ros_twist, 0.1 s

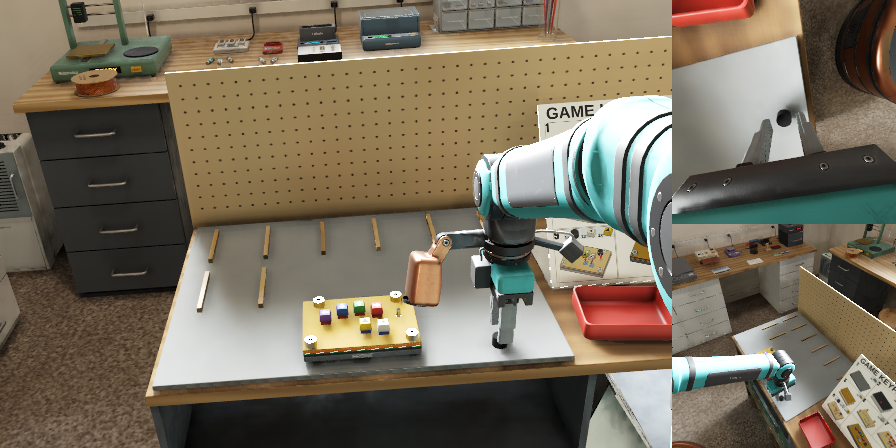R 617 -230 783, 0 0 -100, -92 38 0, 34. Base. Camera -30 287 1412, 81 -34 -49, -42 -91 -6

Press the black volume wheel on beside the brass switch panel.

twist: {linear: {x: 0.001, y: 0.001, z: -0.006}, angular: {x: 0.00, y: 0.00, z: 0.00}}
gripper: {position: 0.034}
cmd_vel: {linear: {x: 0.000, y: 0.000}, angular: {z: 0.00}}
